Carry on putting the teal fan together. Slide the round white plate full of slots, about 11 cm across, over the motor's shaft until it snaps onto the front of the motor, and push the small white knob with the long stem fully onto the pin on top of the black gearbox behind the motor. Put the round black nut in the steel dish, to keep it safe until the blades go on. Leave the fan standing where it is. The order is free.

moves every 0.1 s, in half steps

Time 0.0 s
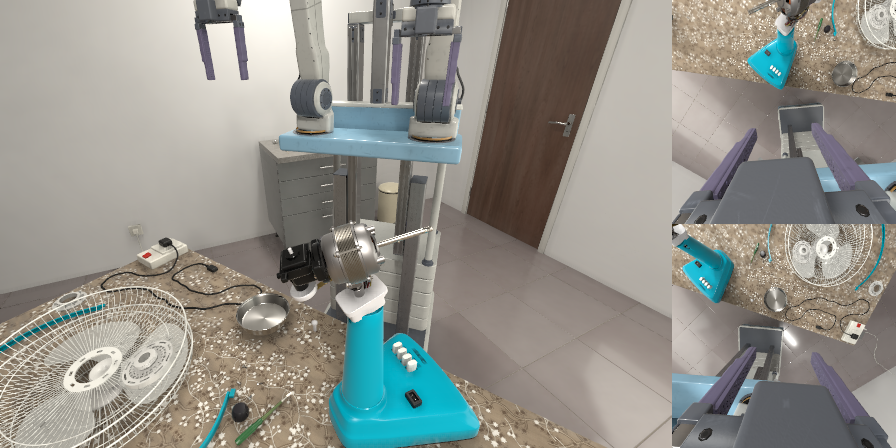C528 R438509443500600500406500534080e478443504 L538520401500600500406500534080e564443469

hold
R500504500 L500504500
R500516500e500516500 L500516500e500516500
R500534500e500534500 L500534500e500534500
R500552500e500548500 L500552500e500550500
R500562500e500554500 L500562500e500554498
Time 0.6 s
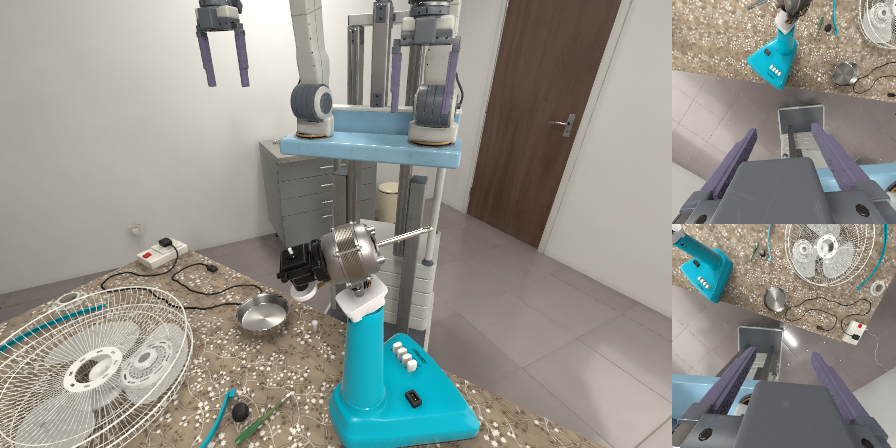C528 R438514443500600500406500534080e478447504 L538524401500600500406500534080e564448469

R500562500e500554500 L500564500e500554498
R500558500e500554500 L500558500e500554500
R500554500e500554500 L500554500e500554500
R500552500e500554500 L500552500e500554500
R500554500e500554500 L500554500e500554500
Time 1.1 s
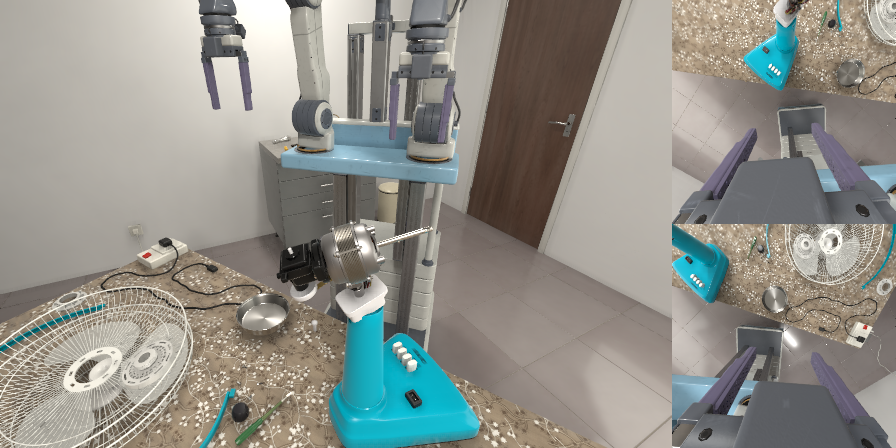C528 R438526443500600500406500534080e478459504 L538537401500600500406500534080e564459468

R500552500e500554500 L500552500e500554500
R500544500e500554500 L500544500e500554502
Re500540502 Le500540502
R500512500
hold
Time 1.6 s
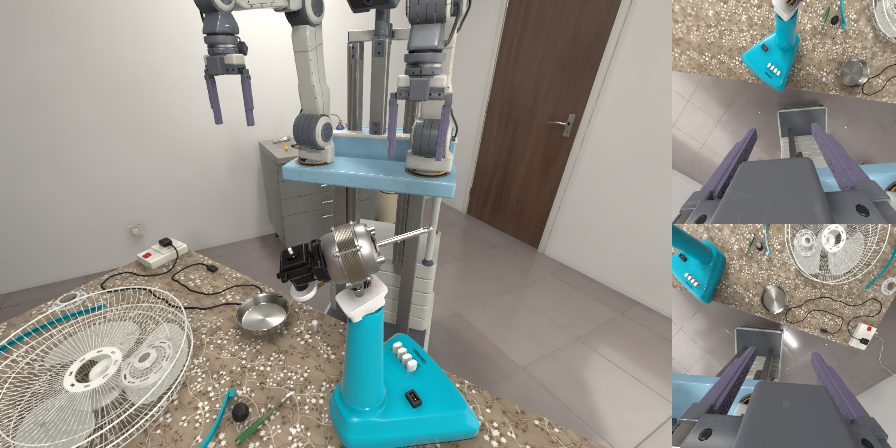C528 R438534443500600500406500534080e478468504 L538544401500600500406500534080e564468469

L500502502
hold
hold
hold
R500516486
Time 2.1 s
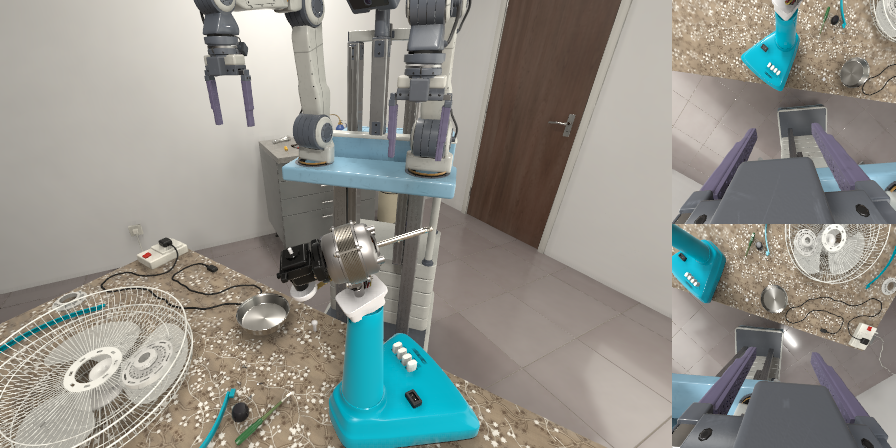C528 R438534443500600500406500534080e478468504 L538545402500600500406500534080e564468469

R499532468498502500494
R501556443498502502500
R502574425496504503495
R504588412497504505500
R504594408497504505496
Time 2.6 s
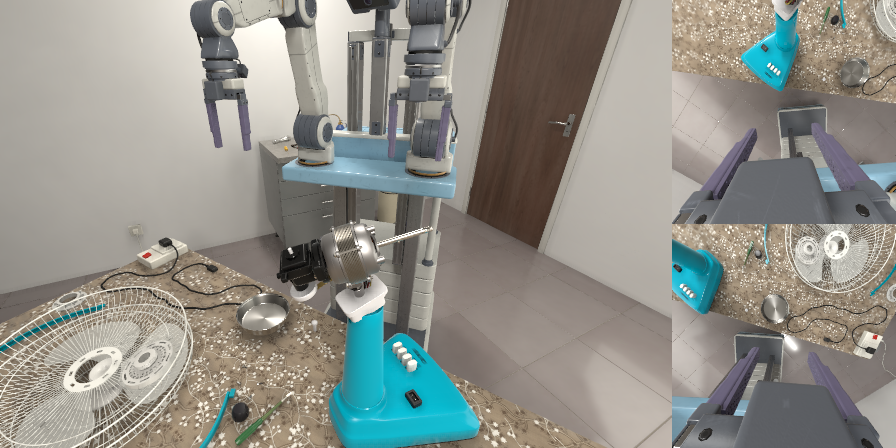C528 R438548430498600499407499536066e474469496 L538545402500600500406500534080e564468469

R505596406497504505500
R506598408494504503496
R504598408494504503500
R504598408492504503495
R505600406493504505500
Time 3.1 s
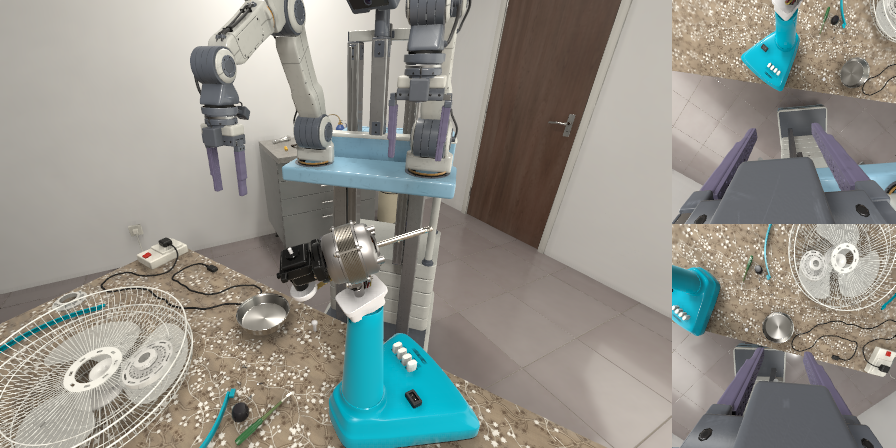C528 R439568411496600496408498539057e467474477 L538545402500600500406500534080e564468469

R507602404493504505496
R507602406493504505500
R506602410493504505496
R505600414491504506500
R505602414491504506497
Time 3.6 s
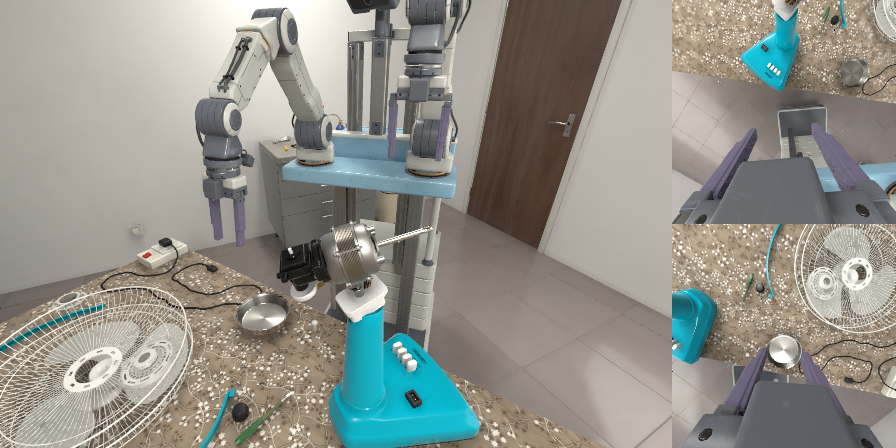C528 R440589392492599492409496542046e464486458 L538545402500600500406500534080e564468469

R503606417491504506500
R503610417491506506500
R507612418488506504500
R511610417488504504500
R513608417486504504500
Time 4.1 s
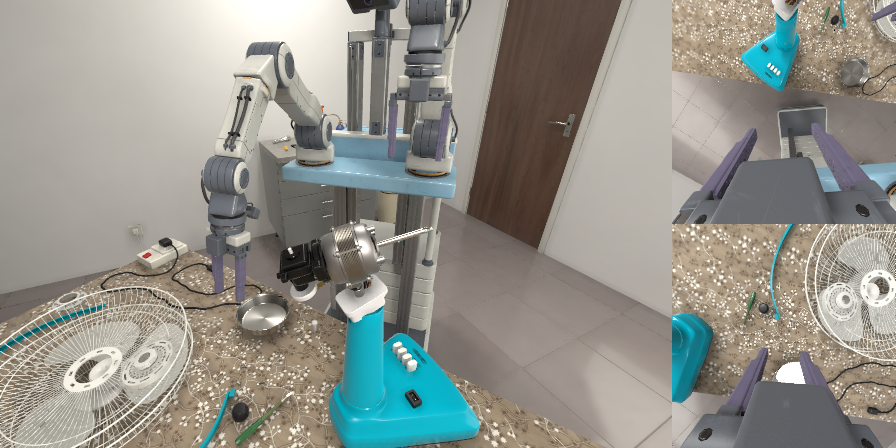C528 R442612375489598486411496545046e463503442 L538545402500600500406500534080e564468469

R513608417487504506500
R512610419486504504500
R512612421486504504500
R510614423486504504500
R509612428485504504500
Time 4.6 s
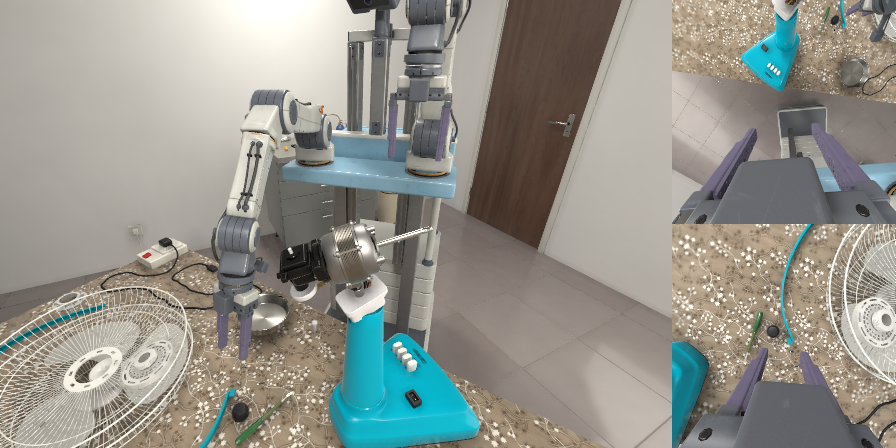C528 R444635358485596478412497548046e465525430 L538545402500600500406500534080e564468469

R506604438485504504500
R504592451486502502500
R501570465488502502500
R498548476
R498526486
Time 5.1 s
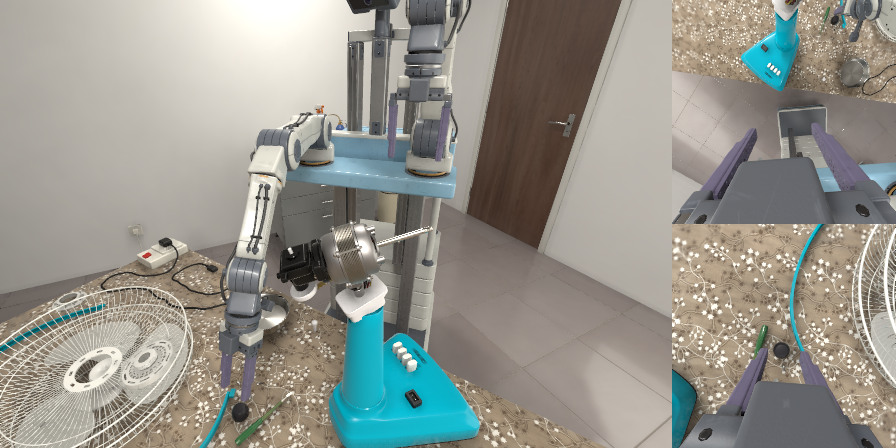C528 R445651350483594471413500550046e466545426 L538545402500600500406500534080e564468469

hold
R500504498498500500500
hold
hold
hold
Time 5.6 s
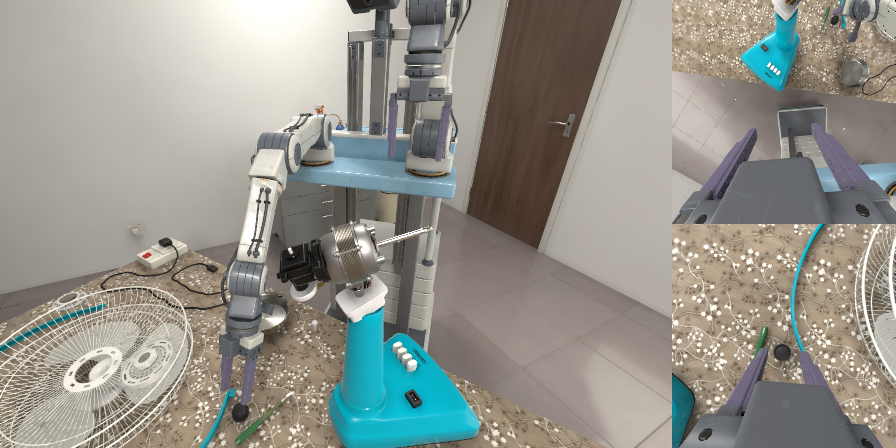C528 R445652349483594470413500550046e466547426 L538545402500600500406500534080e564468469

R500514500
R500530500
R500550500
R500558500
R500556502
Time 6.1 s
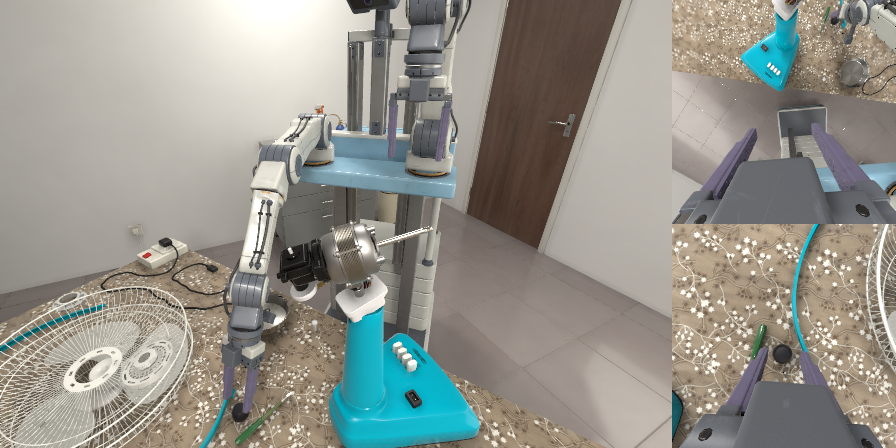C528 R445660349483594471413500550046e466554426 L538545402500600500406500534080e564468469

R501548504
R502532502
R502520500
hold
hold
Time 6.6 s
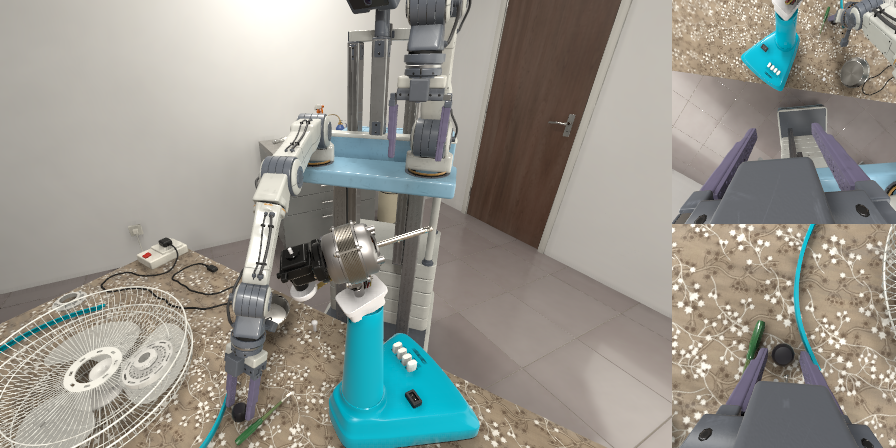C528 R445665349483594470413500550046e466561426 L538545402500600500406500534080e564468469

hold
R500500500500500500460
R500500500500500500460
R500500500500500500462
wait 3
R500478502
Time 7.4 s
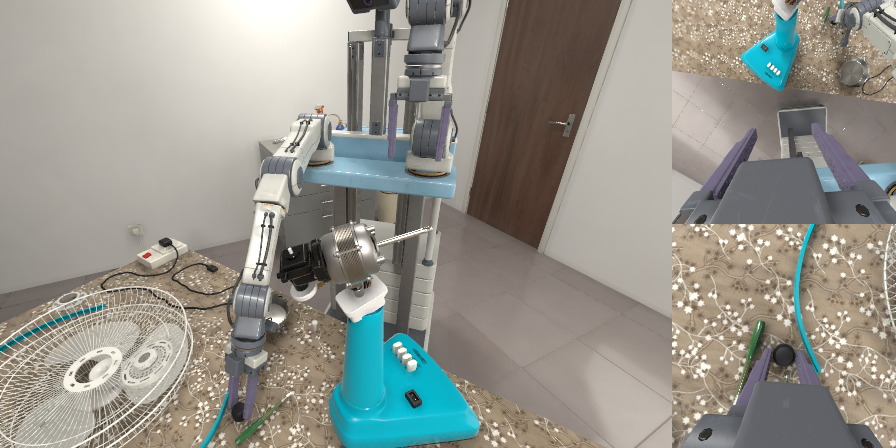C528 R445666349483594470413500550034e466561426 L538545402500600500406500534080e564468469

R501454504
R504420510502500498500
R507398521506498497500
R505382542507498493500
R502380564510496488500
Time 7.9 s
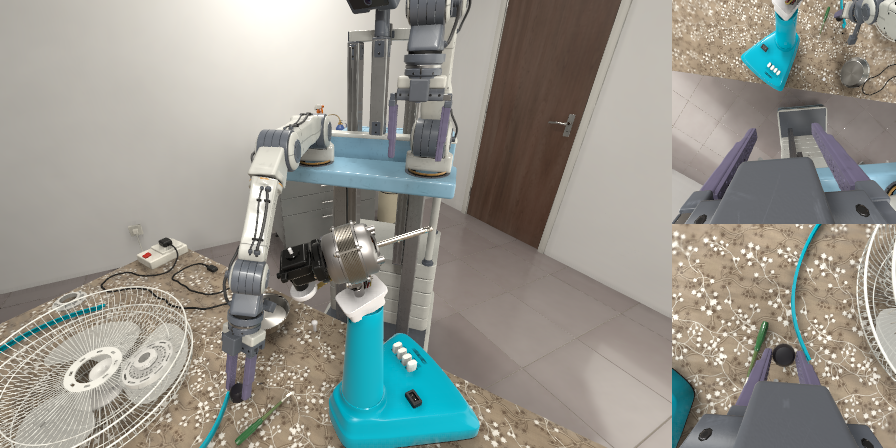C528 R446650352485595471413501549034e466543426 L538545402500600500406500534080e564468469

R500400591510496486500
R500426613508494487500
R501456632505494491500
R500478640501494496500
R498494642498496500500
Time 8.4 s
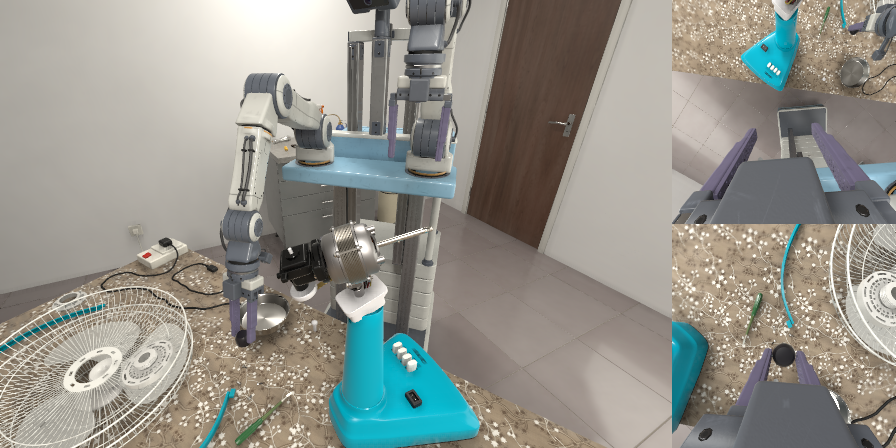C528 R446635375493596474411505546034e462516434 L538545402500600500406500534080e564468469

R498504638496496503500
R499514632495496505500
R498522626495496507500
R501536619495496507500
R503550611495498509500
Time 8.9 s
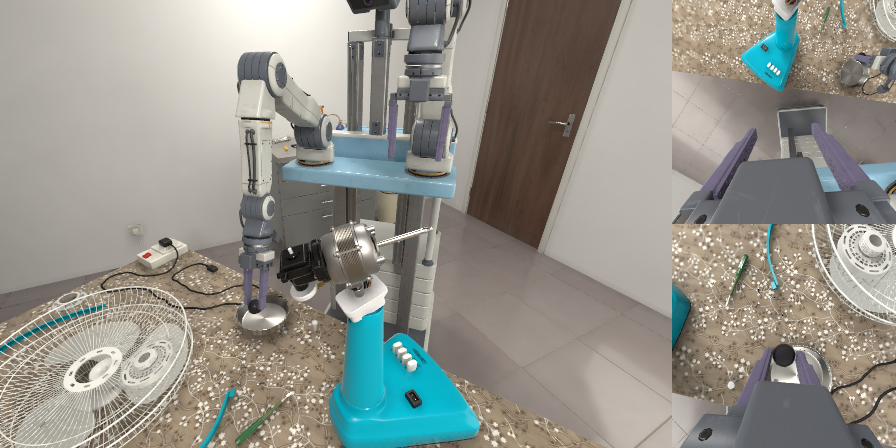C528 R446638402490595470410504543034e458507440 L538545402500600500406500534080e564468469

R504560592497498509500
R505562570499498508500
R501552546
R501538530501500504500
R499520516
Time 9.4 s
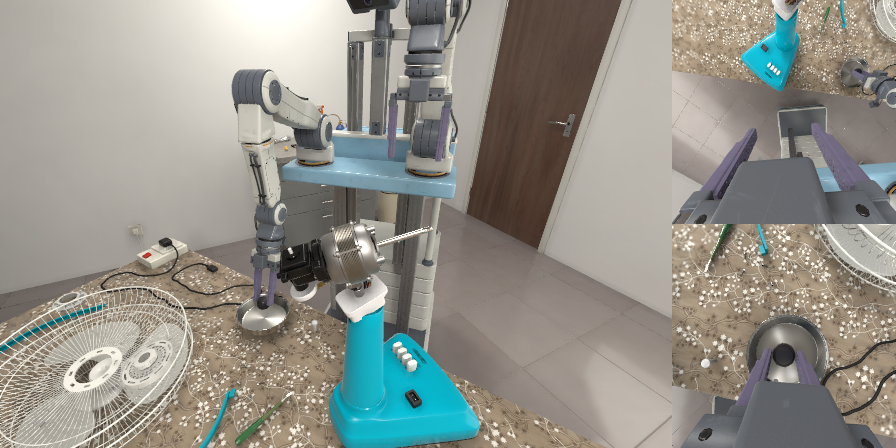C528 R446650416486594469409500542034e455516436 L538545402500600500406500534080e564468469

hold
hold
hold
hold
R498522502
R495542505
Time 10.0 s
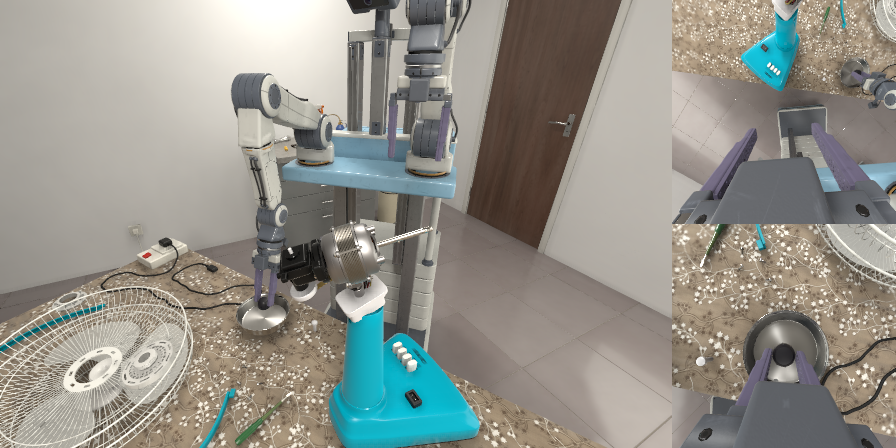C528 R446651417486594469409500542034e455518435 L538545402500600500406500534080e564468469

R493556505
R490556504498500500500
R494542501
R496528501
hold
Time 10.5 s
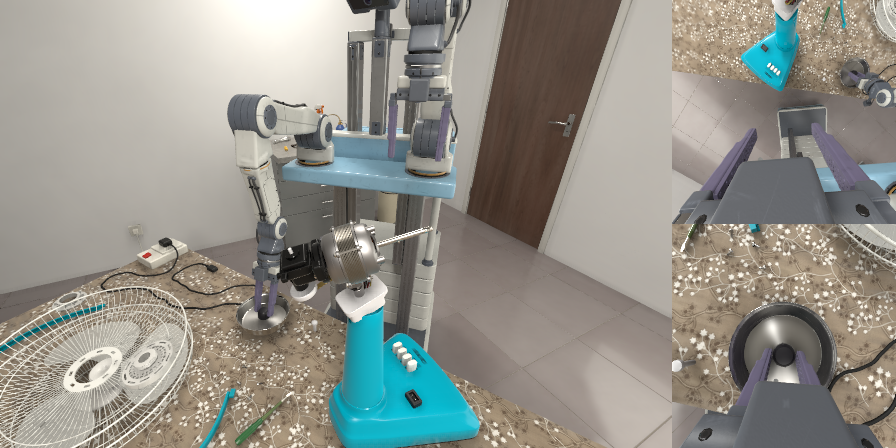C528 R444661417485594469409500542034e452528432 L538545402500600500406500534080e564468469

R500506502500500500515
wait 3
R500500500
hold
hold
R500482500
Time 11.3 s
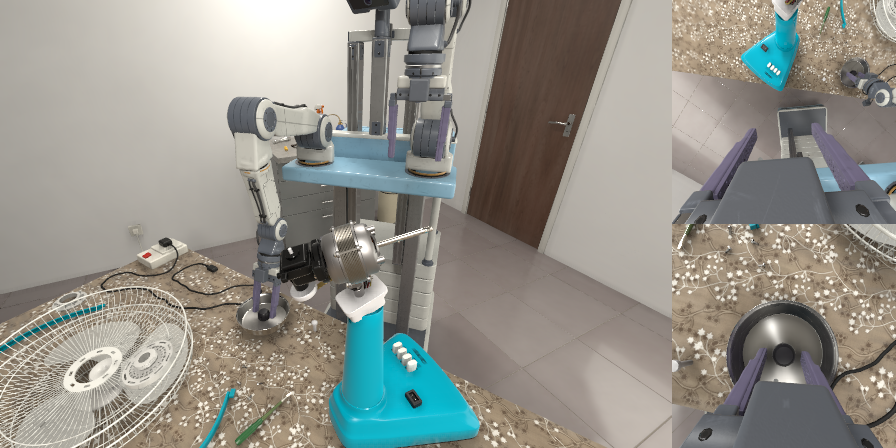C528 R444662417485594469409500542049e452529432 L538545402500600500406500534080e564468469

R500460500
R498426500
R500400500498500500500
R509384494494498501500
R525380490488498504503
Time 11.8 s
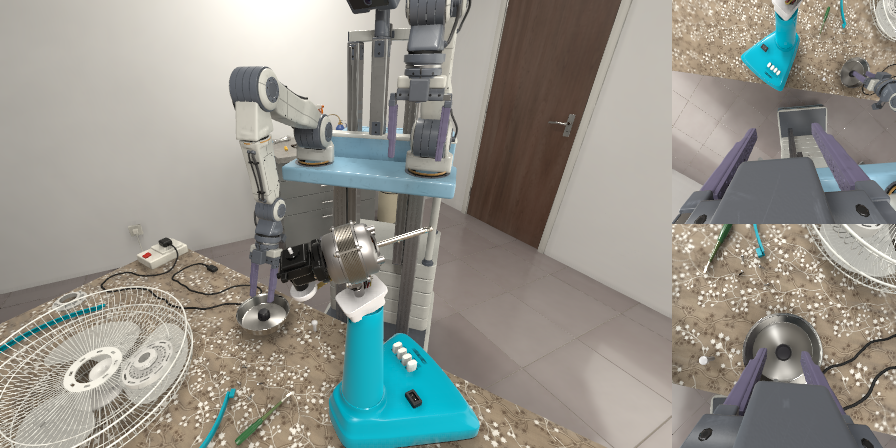C528 R445645417485593467409501542049e454514437 L538545402500600500406500534080e564468469

R549386480483496505500
R573398474479494507492
R598426468475492508500
R614456464473492510500
R618496465473494510500
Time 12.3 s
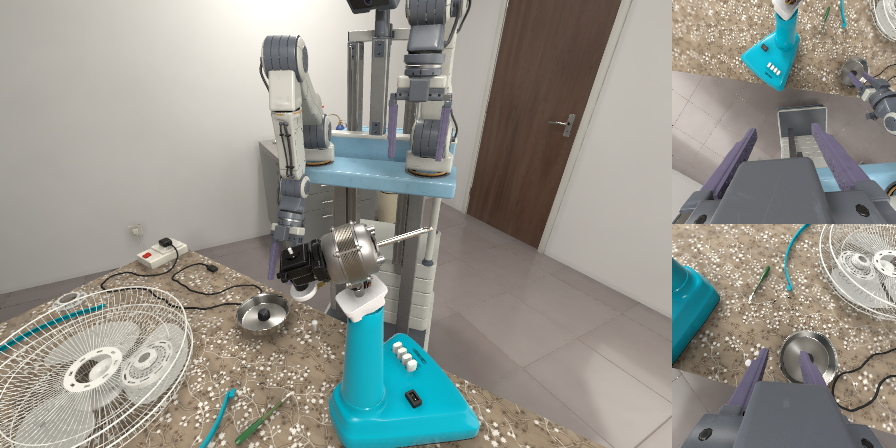C528 R460628412482587453408502538044e471500442 L538545402500600500406500534080e564468469

R615528470475494510500
R596566479481496509500
R575590488485496508500
R550600494489496506500
R534594497493496505500
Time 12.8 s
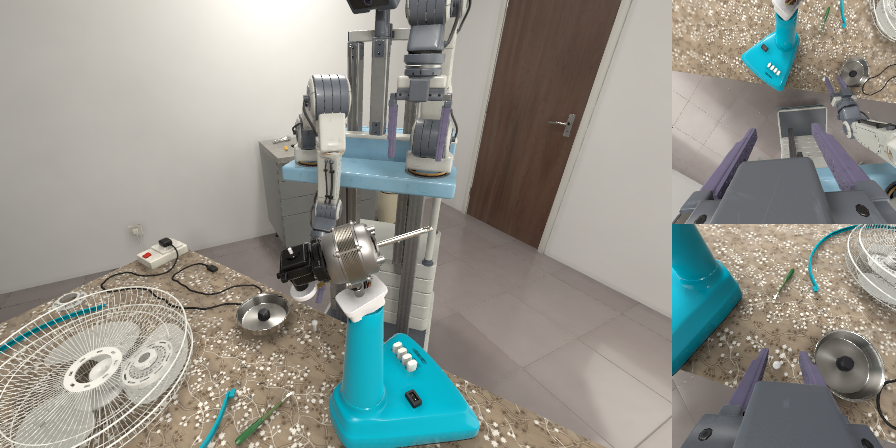C528 R479643407478578441406500535044e495519432 L538545402500600500406500534080e564468469

R520574499494498503500
R512552500
R506530501
hold
hold
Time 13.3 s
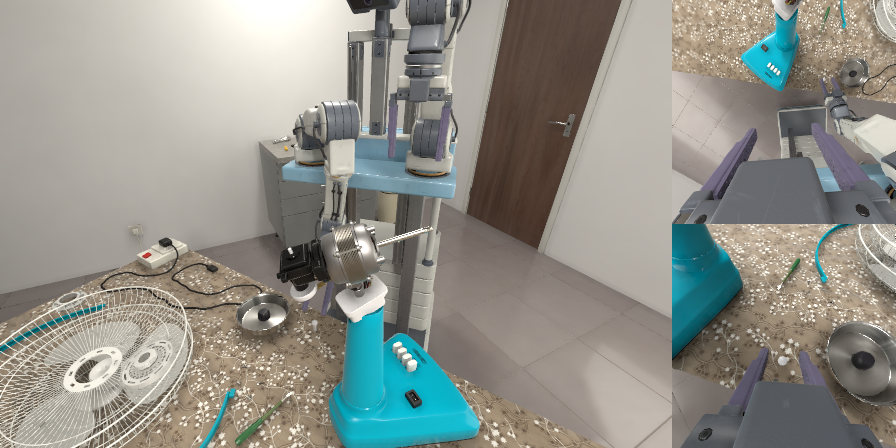C528 R482652407478577440406500534044e500531429 L538545402500600500406500534080e564468469

hold
hold
R500522498
R499542494
R497556494
R497554494
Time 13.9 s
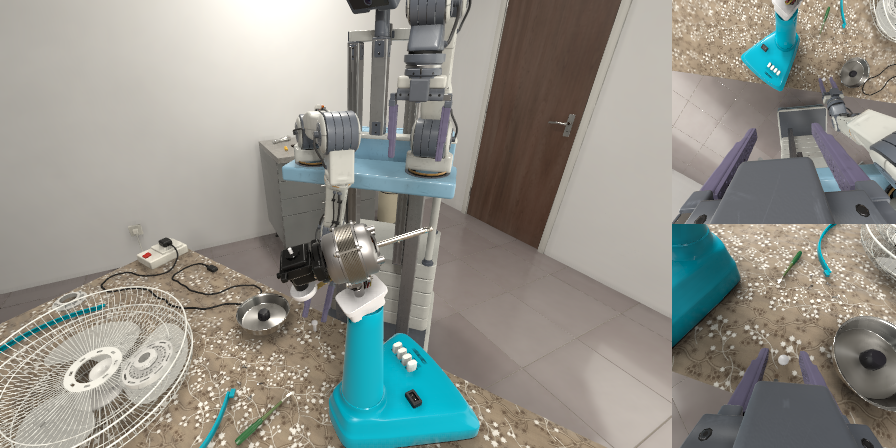C528 R481658406478577440406500534044e500537428 L538545402500600500406500534080e564468469

R500540498
R502524498
R502512500
hold
hold
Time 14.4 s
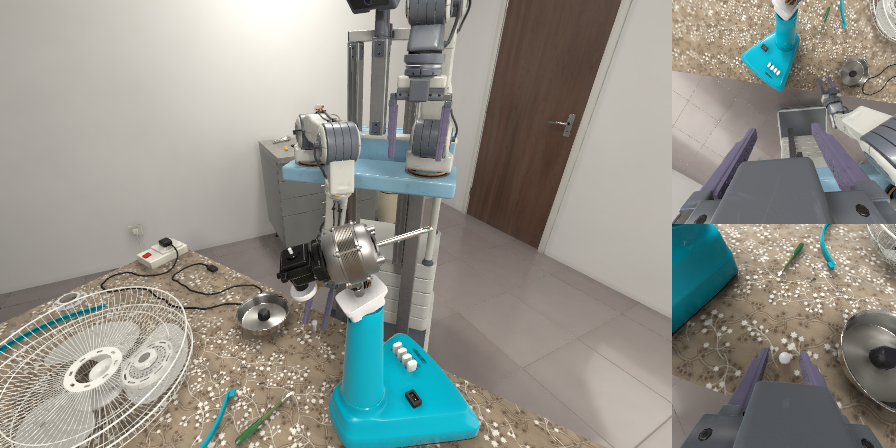C528 R482663406478577440406500534044e500543427 L538545402500600500406500534080e564468469

R500500500500500500460
R500500500500500500460
R500500500500500500460
R500500502500500500484
hold
hold
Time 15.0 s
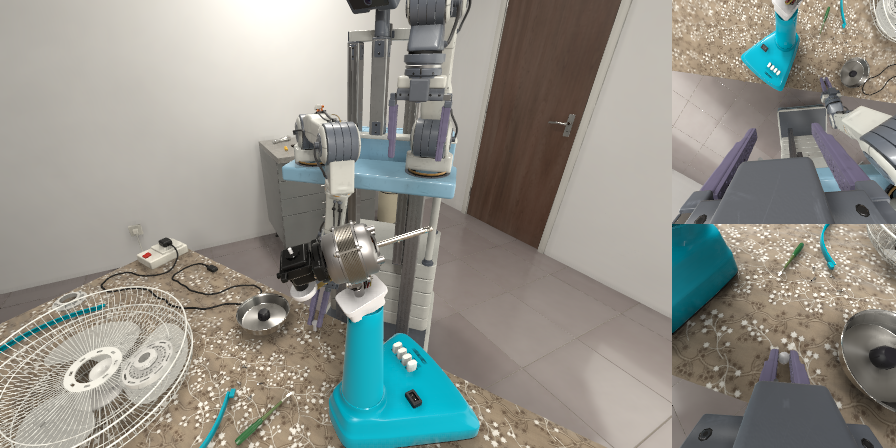C528 R482663406478577440406500534015e500543427 L538545402500600500406500534080e564468469

R500500500
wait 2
R500478498
R501452496
R499422492500498498500
R498402484501498496500
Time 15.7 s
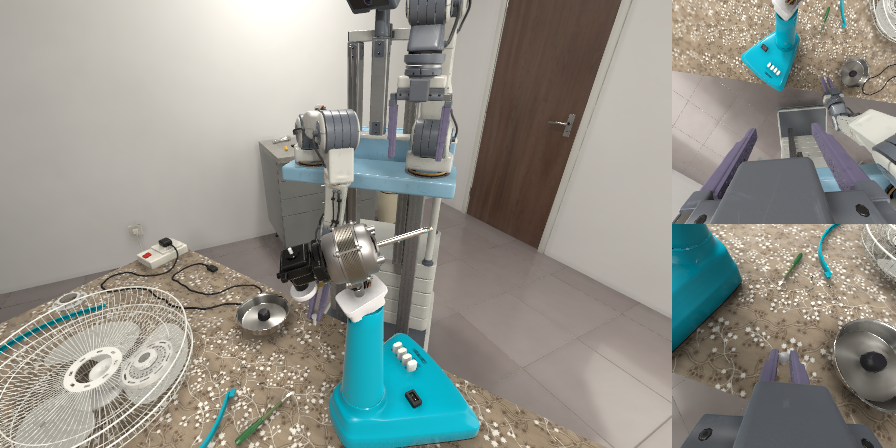C528 R482654406479577440406501534015e499536428 L538545402500600500406500534080e564468469

R496386472501496494500
R495376458502496489500
R492374451502496488500
R488378447502494488500
R481378446502494488500
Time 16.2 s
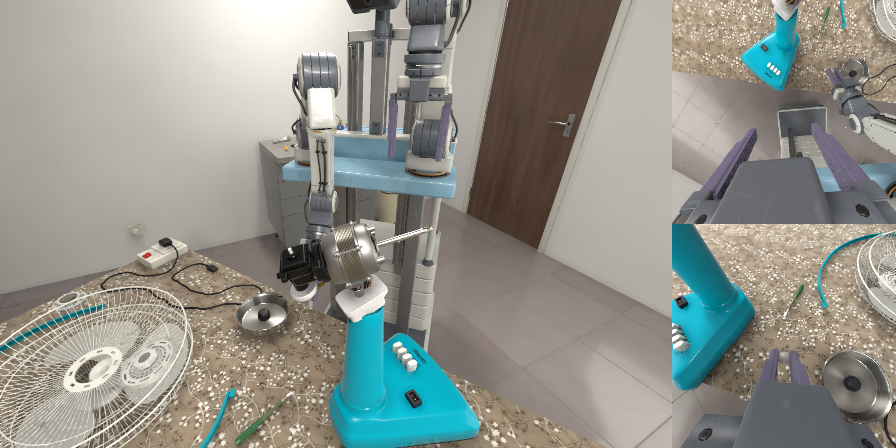C528 R481632398486579440405507531015e490508437 L538545402500600500406500534080e564468469

R479378447502494489500
R481374444502496489500
R484374440503496491500
R486374439501496492500
R487374441501496494500
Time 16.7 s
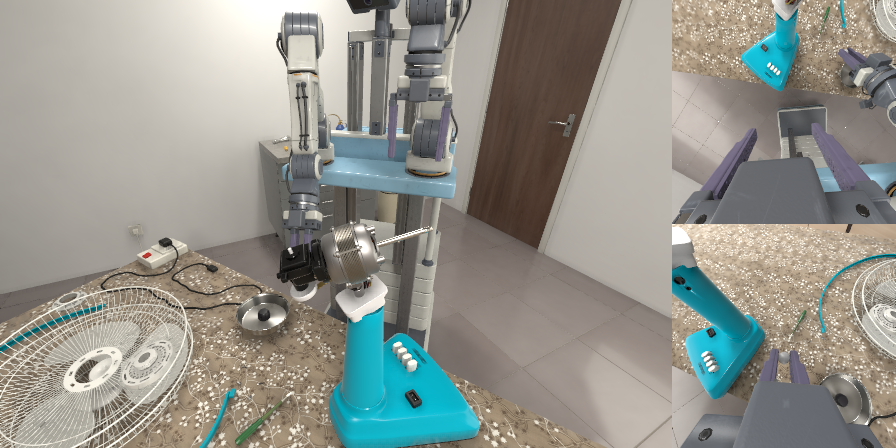C528 R477604384494580441405513528015e481488453 L538545402500600500406500534080e564468469

R487374441501498494500
R486374439503498491500
R488376435503496491500
R487376431503496491500
R489376429501496494500
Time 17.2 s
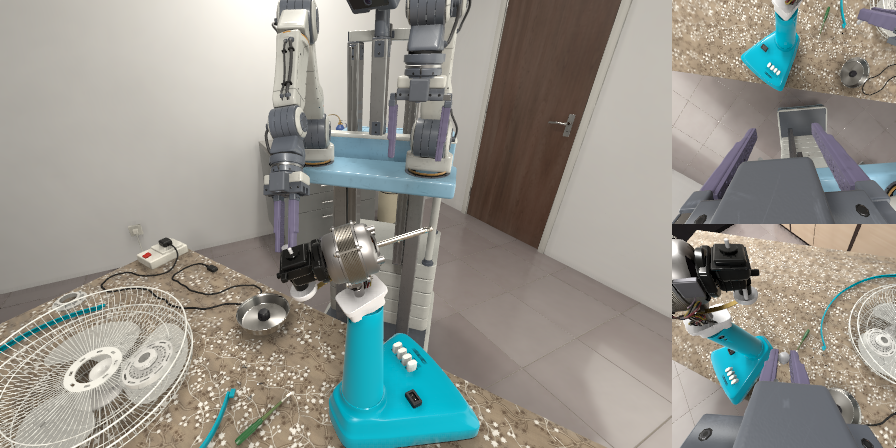C528 R474581373499582442405518526015e478480464 L538545402500600500406500534080e564468469

R489376429501498494500
R493376428501498494500
R497376428501498494500
R500382425503498493500
R506392422503498493500
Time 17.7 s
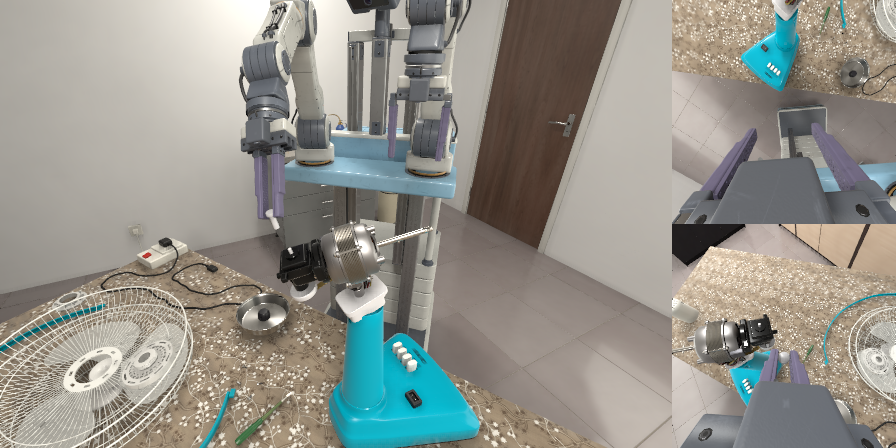C528 R473553356504583444406522525015e476480463 L538545402500600500406500534080e564468469

R516418410505498495500
R525448405505498495500
R533490416507498495500
R535524438
R529538465
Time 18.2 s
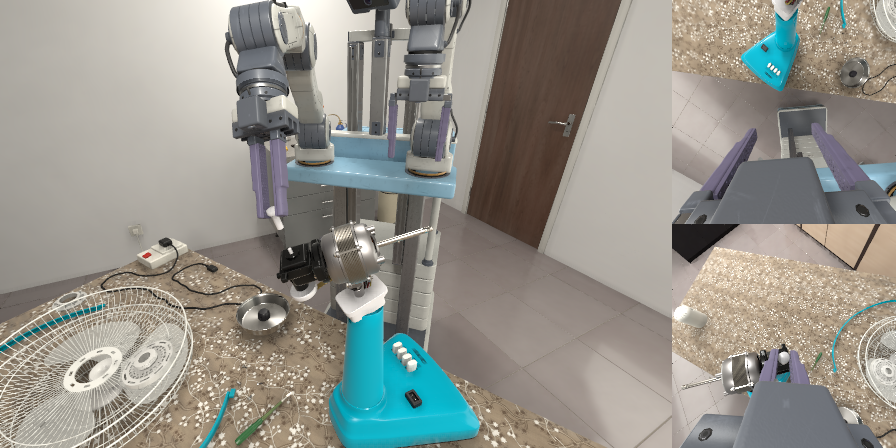C528 R479547340508585448406524525015e477494447 L538545402500600500406500534080e564468469

R520538485
R512524496500500500500
hold
hold
hold
hold
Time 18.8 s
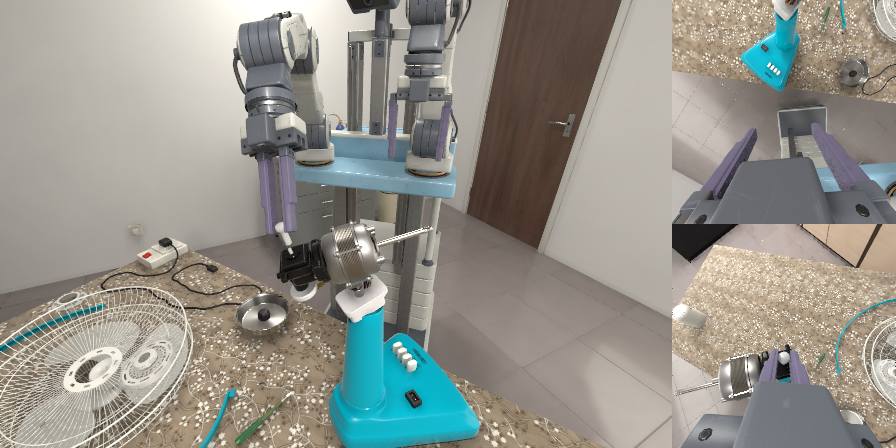C528 R481551339508585448406524525015e478496445 L538545402500600500406500534080e564468469

R500502500
R498504500502500498500
R496508499503500493500
R496510499
R498512498
R500512502
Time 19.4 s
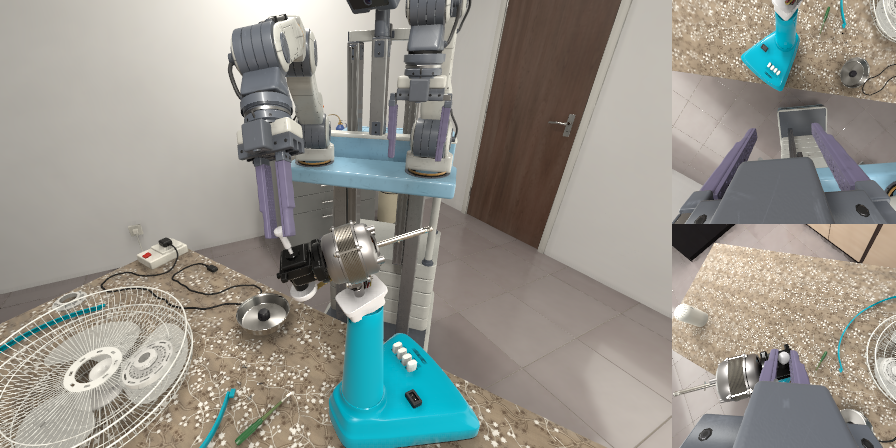C528 R480553339510585449407526525015e477497444 L538545402500600500406500534080e564468469

R500512502
R501510504
R503514504
R505518503
R507520503
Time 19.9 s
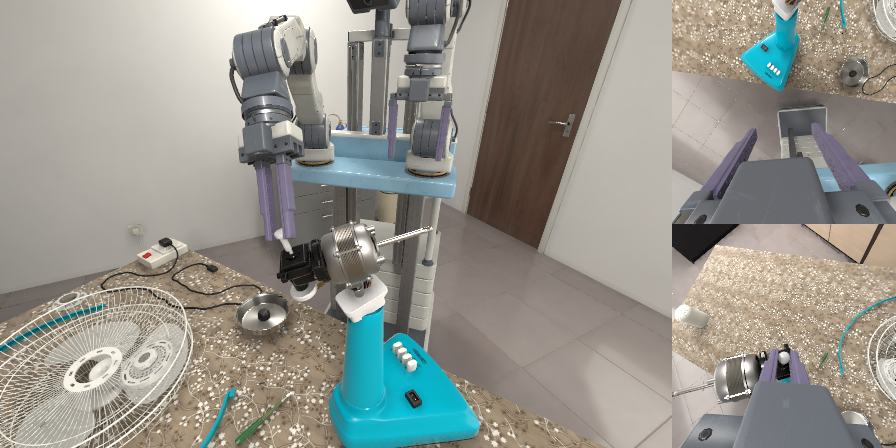C528 R480554339510585448407527525015e477496445 L538545402500600500406500534080e564468469

hold
R498498498500500500500
R494488499500500500500
hold
R496492501
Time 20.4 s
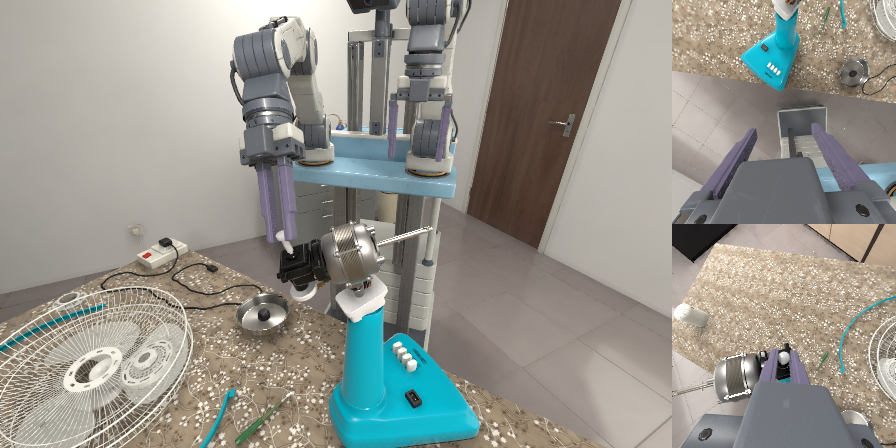C528 R480554339511585448407527525015e477496445 L538545402500600500406500534080e564468469

hold
hold
R498504502502500500500
R500508502
R500510502
R500512502
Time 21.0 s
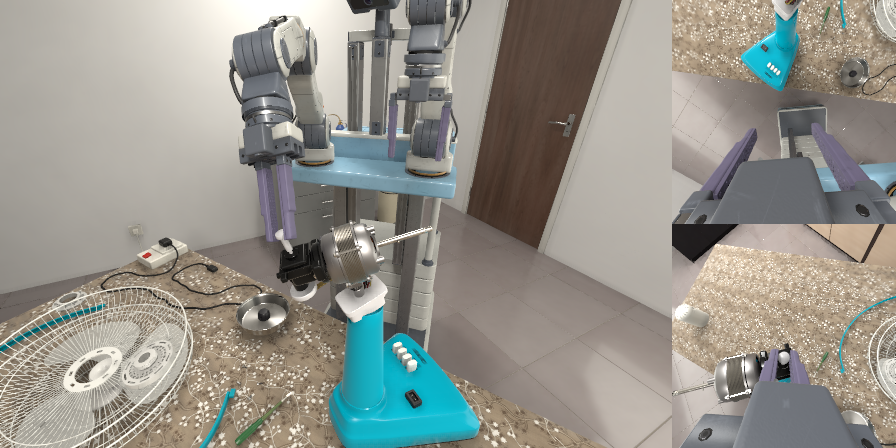C528 R480554339511585448407527525015e477496445 L538545402500600500406500534080e564468469

R500512502
R500512502
hold
R500504502
hold
hold
R500500500500500500500
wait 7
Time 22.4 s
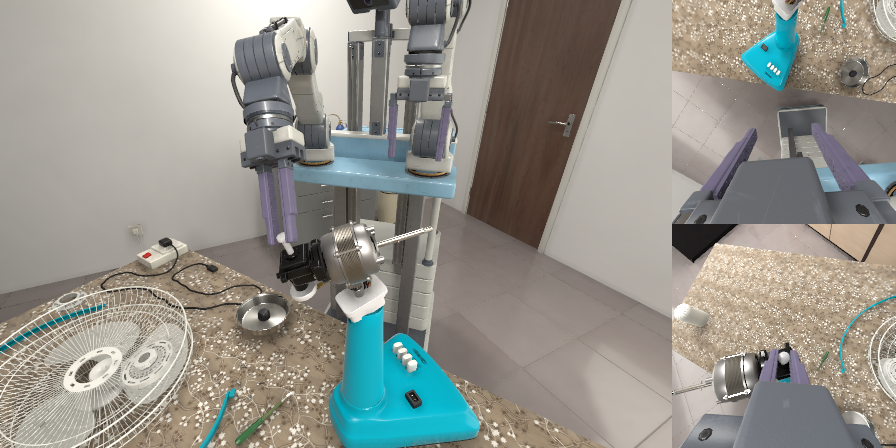C528 R481555339511585448407527525015e477496445 L538545402500600500406500534080e564468469

R500500500500500500525 L521508503500498500500
R498498500 L544518507500496500500
R496482499502500500500 L579528510502492500500
R489462496502502502504 L605532512502488500500
R466444491500510502500 L624536513502486500500
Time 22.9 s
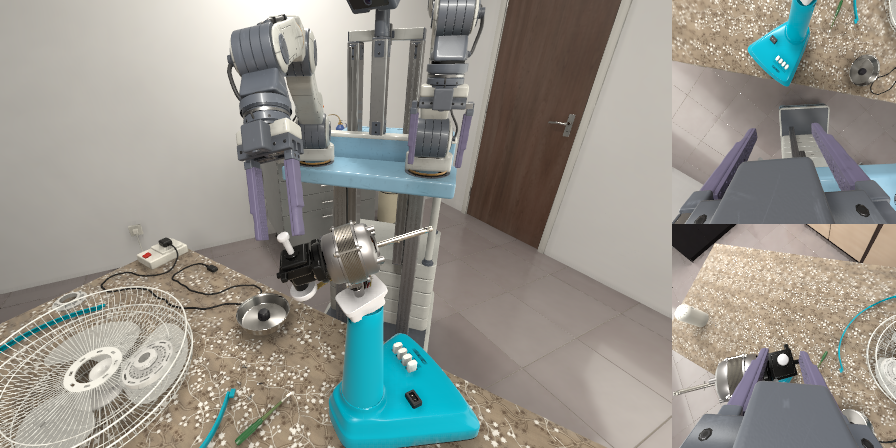C528 R479552338510585449407526526044e477497444 L551549403500600501404499529080e566468472

R442438489497522505506 L630540516502486500500
R414460491497532507500 L628544518502486500500
R392496497500540510505 L626548518502486498500
R382536507502542512500 L629548522502484498500
R377564515502542514504 L633546523502484498500
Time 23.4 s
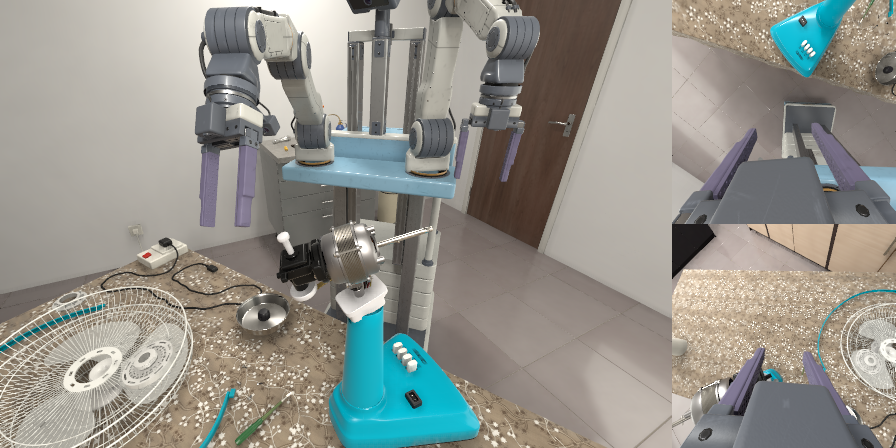C528 R460549338493585448415521547059e473498443 L577559407499600502402499519080e567468473

R382580525504538514500 L633548523502484498500
R389588528506534513504 L631548524502486498500
R391590529506532513500 L632548526500486498500
R392592531506530513504 L632546530500486498500
R394594531506528513500 L631548534500486498500
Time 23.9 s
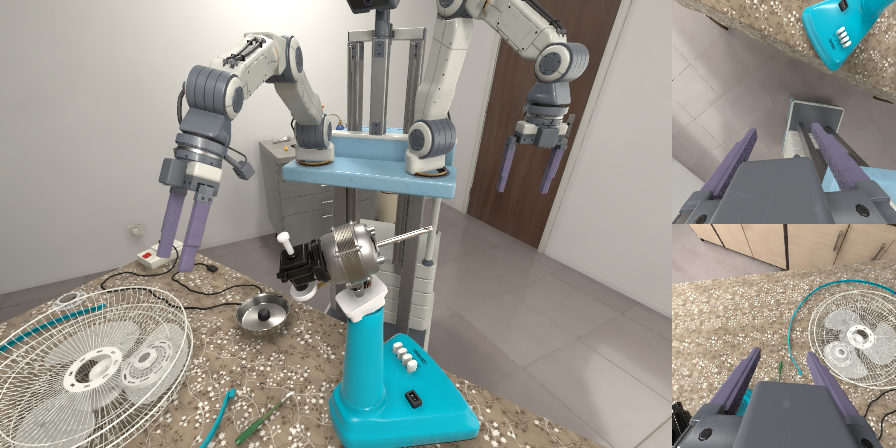C528 R437567343473585456427512567067e468500443 L604568412499600502400498508080e572469467

R398598532506528511500 L629550534497486496500
R400598536504526512500 L629550532497486496500
R403600540504526510503 L628550530497486496500
R407600539504524510500 L619546526498486498500
R409604539504524510500 L603542524498488498500
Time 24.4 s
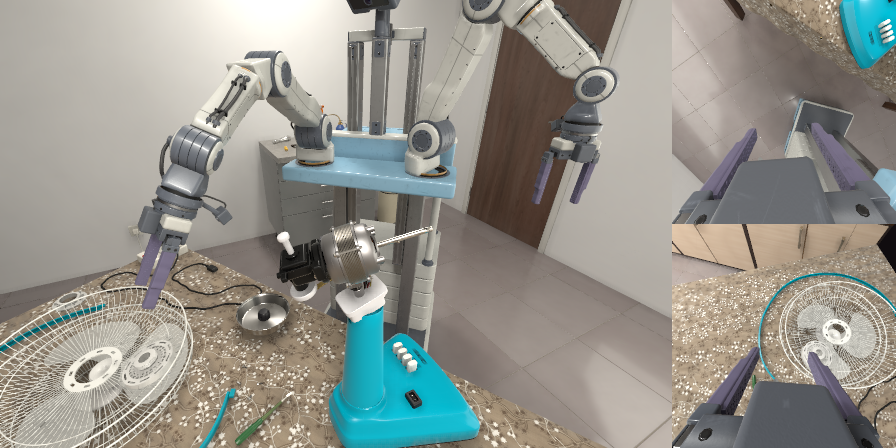C528 R416588350459584465440504580070e461507439 L630578419499600500400499498080e584472459

R413606540504522510500 L580534520
R414606544501522508500 L557526517500494498500
R418608543501522508500 L532516511
R420610545501522506500 L515508506500498498500
R426616542499520506500
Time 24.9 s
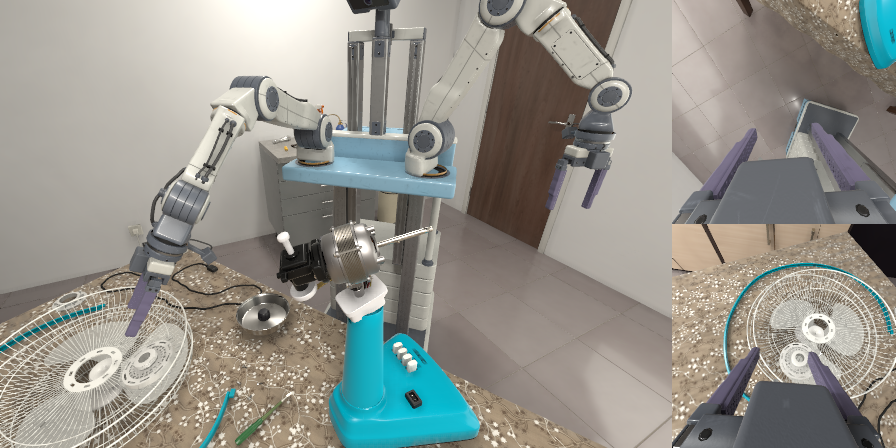C528 R399611359450582474454500589070e454519435 L639583422499600500400499495080e592474456

R431618539499518506500
R443614535497516505500
R455604533497514505500
R468580525496512503500
R479556520
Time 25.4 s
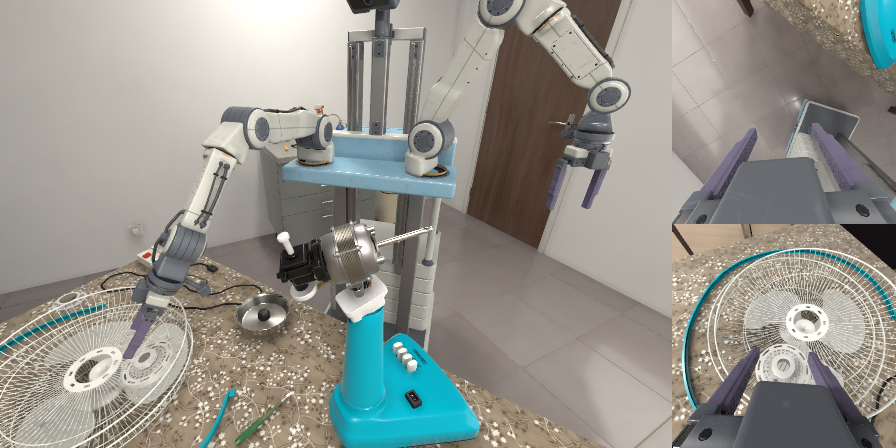C528 R388632366445581478463501593070e447534433 L639583422500600500400500495080e592474457

R489530508
R495514505500502500500
hold
hold
hold
hold
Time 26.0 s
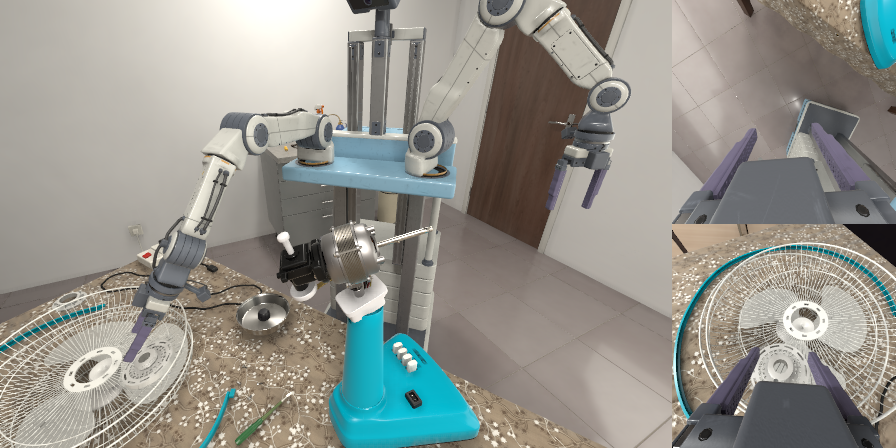C528 R387635367445580478465501593070e446537433 L639583422500600500400500495080e592474456

R504510501
R506524501
R511542502
R511552502
R511550502
